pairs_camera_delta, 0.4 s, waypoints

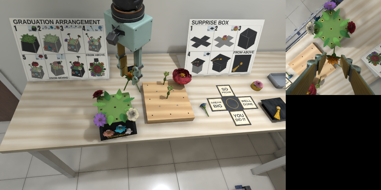R -52 -81 638, -5 59 81, -75 -56 36, 53. Base. Camera 671, 6 -60 -80

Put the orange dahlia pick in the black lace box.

position x=+2 y=+10 z=-2 rotation rx=+0.0 ry=-0.7 rz=-6.3 grip=-15 | base forward=+0 left=+0 turn_left=+0.0
